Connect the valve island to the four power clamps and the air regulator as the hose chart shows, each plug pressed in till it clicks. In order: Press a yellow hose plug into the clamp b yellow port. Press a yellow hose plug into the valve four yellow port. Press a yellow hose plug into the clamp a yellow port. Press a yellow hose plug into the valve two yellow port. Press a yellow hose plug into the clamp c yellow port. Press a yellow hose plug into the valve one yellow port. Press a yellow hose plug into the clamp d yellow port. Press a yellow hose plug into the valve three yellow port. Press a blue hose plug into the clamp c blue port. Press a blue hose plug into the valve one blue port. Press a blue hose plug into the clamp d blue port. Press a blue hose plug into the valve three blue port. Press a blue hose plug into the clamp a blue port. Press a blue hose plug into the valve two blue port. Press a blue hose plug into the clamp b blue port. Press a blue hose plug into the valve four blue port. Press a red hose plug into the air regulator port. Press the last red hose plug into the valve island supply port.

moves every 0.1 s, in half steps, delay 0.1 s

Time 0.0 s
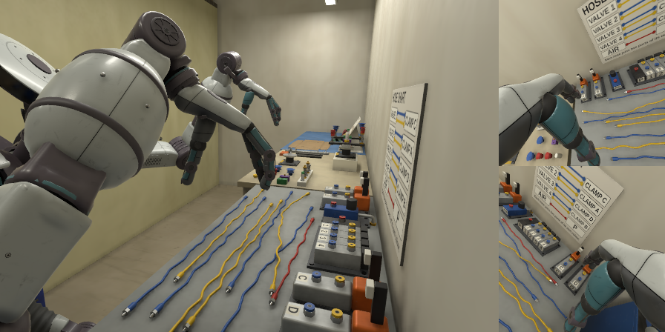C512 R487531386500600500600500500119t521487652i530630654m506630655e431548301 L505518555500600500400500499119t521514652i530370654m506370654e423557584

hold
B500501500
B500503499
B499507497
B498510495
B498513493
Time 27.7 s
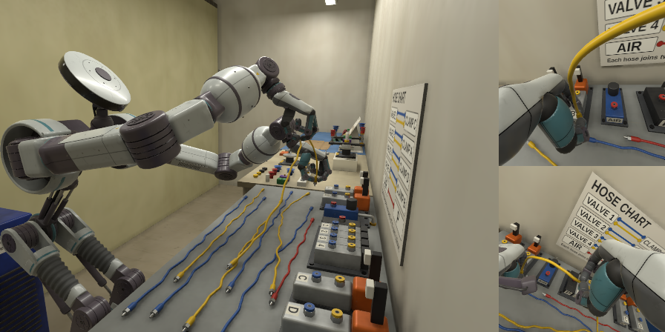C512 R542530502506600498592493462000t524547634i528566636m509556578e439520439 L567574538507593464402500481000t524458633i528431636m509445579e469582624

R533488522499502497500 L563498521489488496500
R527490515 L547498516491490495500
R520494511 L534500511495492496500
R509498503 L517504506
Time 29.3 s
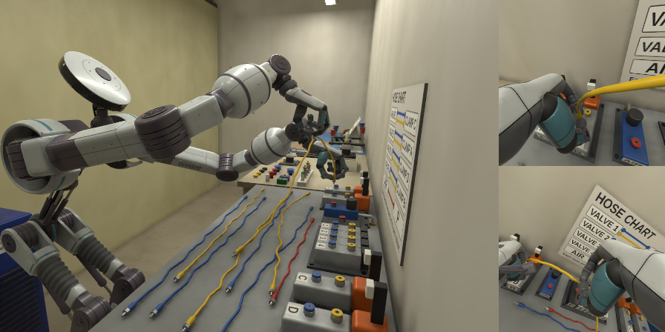C512 R550527506508600497592492461000t524547634i528566636m509556578e442518447 L582573542513590458404500472001t525459633i527431636m509444578e470581620

R523516489e503502505 L530508491502498501500
R532524486e504504508 L542512487504498501500
R535524484 L547512486504500499500t501494498i501506497
R531522483 L540516488504500499500t501493497i501507496m500501501
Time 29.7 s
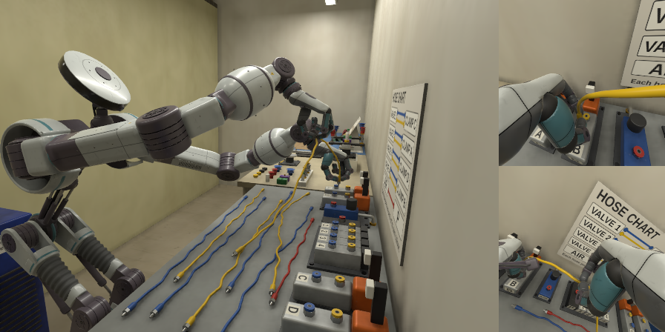C512 R556532504507600497592492461000t524547634i528566636m509556578e443519449 L590575539512591460404500472001t525459633i527431636m509444578e473578614

R526516486 L532516492504498499500t501492497i501508496
R518512491 L519516494t501491496i502509495
R513508494 L507516498t501490496i502510495
R509506497 L500516500t501489495i502510494
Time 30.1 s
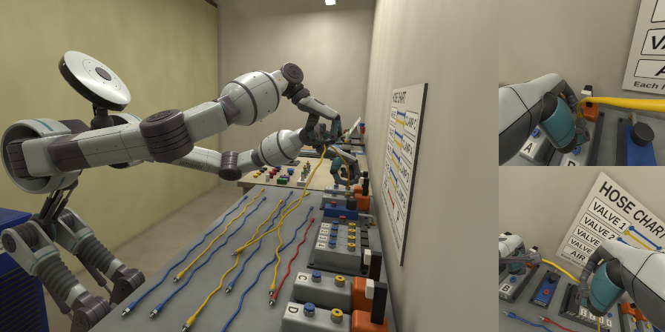C512 R561535501507600497592492461000t524547634i528566636m509556578e443521450 L595579538512592462404501471000t525458633i527431636m509445579e474578610

R507506498 L499512502
R507506498 L500508500
R505504497 L500506500
R505502497 L500506500
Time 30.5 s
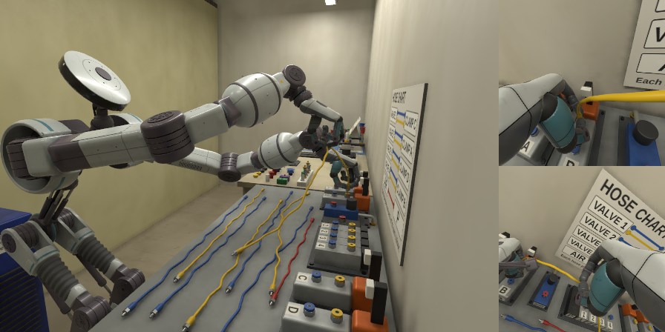C512 R562536501508600497592492461000t524547634i528566636m509556578e444522451 L595581538512592462404501471000t525458633i527431636m509445579e474579610

R503502497 L500506500
hold
hold
hold
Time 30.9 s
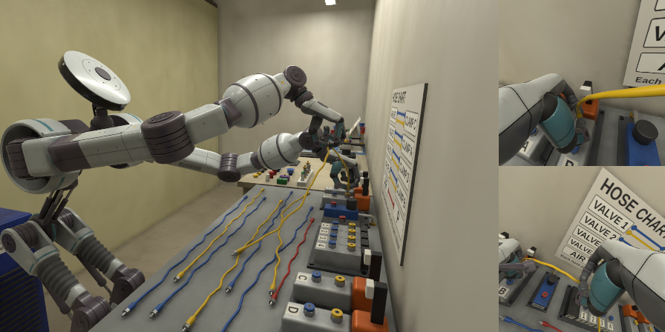C512 R563536500508600497592492461000t524547634i528566636m509556578e444522451 L595581538513592462404501471000t525458633i527431636m509445579e474579610

L499508502494500500500t502486494i503513492e496506513
L499512504488500498500i503514492
L498516506
R502500501 L501520503
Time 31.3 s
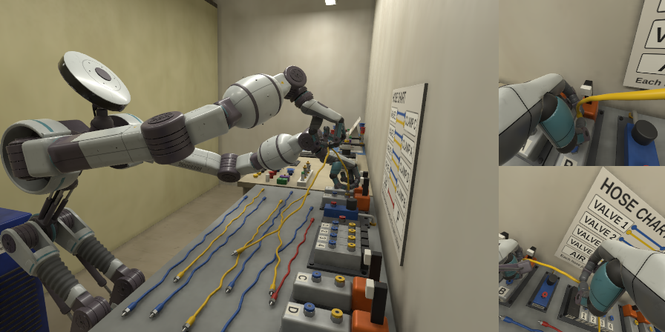C512 R563536500508600497592492461000t524547634i528566636m509556578e444522451 L594582538514589457404501471000t525457632i531432636m509445579e472581613

L502524501500500500500
L502528501
L504530501
L504530501
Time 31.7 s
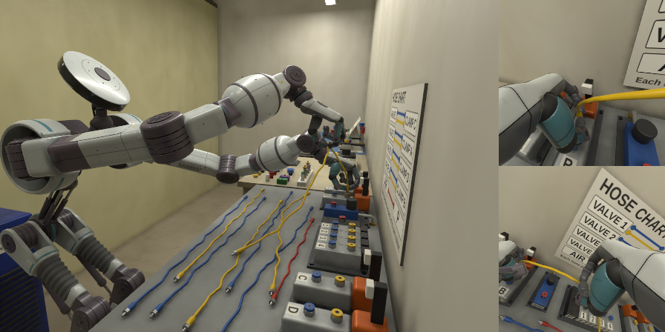C512 R562536500508600497592492461000t524547634i528566636m509556578e444522451 L594583538515589457404502471000t525457632i532432635m509445579e472582613

L504530501
hold
L504530501
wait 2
L504532501
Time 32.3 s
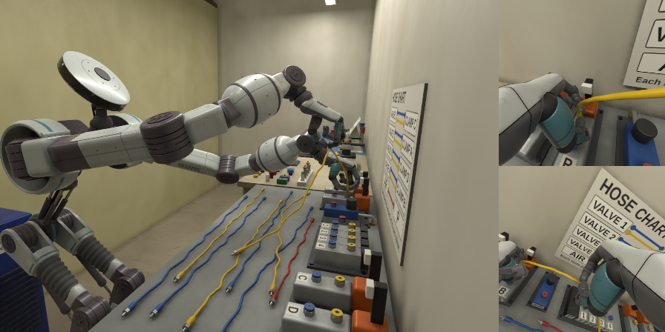C512 R562536500508600497592492461000t524547634i528566636m509556578e444522451 L594583538515589457404502471000t525457632i532431635m509445579e472583613

L504532501
L503530503
L503532503
hold
hold
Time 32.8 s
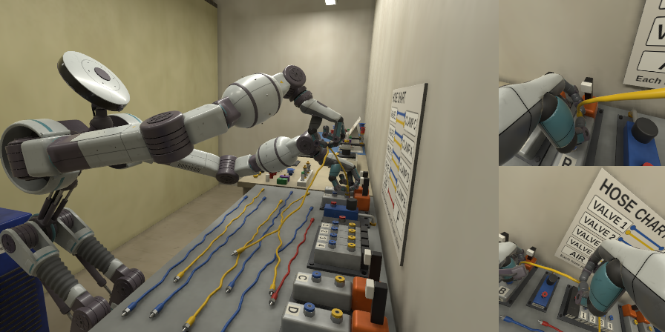C512 R562536500508600497592492461000t524547634i528566636m509556578e444522451 L594584538515589457404502471000t525457631i532431635m509445579e472583613

L504522501
L504510501
L503502503
L503498503
L503496503
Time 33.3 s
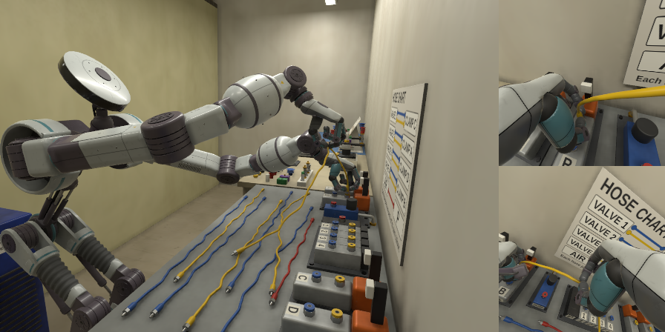C512 R563537500508600497592492461000t524547634i528566636m509556578e444522451 L594584538514589457404501471000t524457632i532432636m509445579e472582613

hold
hold
L501488498t501493497i499508496
L501474492t501500500i500501500
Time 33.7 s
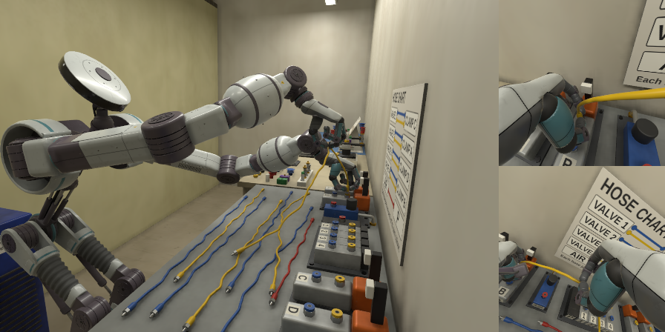C512 R563537500508600497592492461000t524547634i528566636m509556578e444522451 L594583538514589457404501471000t524457633i531432636m509445579e472582612

L500454481t500501500i500499500
L499442477
L497450472t500502500i501495501
L499462470t500502500i501494501m500500501e513472481
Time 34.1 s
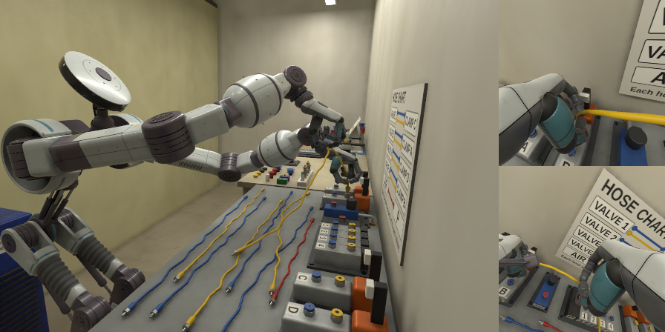C512 R563536501508600497592492461000t524547634i528566636m509556578e444522451 L594573535515589456405501470000t524458633i531432635m509445579e475577609

L502486482t500505500i499491500m500501505
L501496496t500504500i497490500m500500507
Lt500502500m500500507
Lt500499501i496494501m500500507
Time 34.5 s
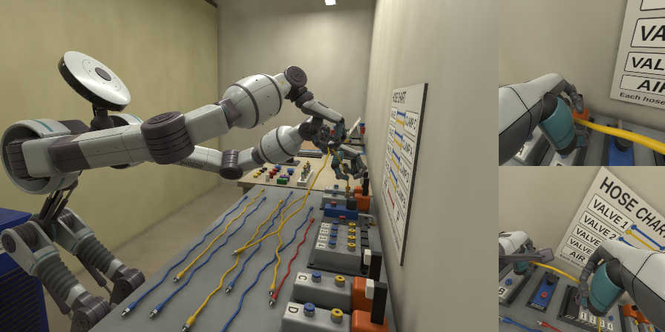C512 R563536500508600497592492461000t524547634i528566636m509556578e444522451 L594570532514589457404501471008t524462633i529423635m509445586e476575607

Li496497501m500501506
Lt500499500m500501505
Li497499501m500500503
hold
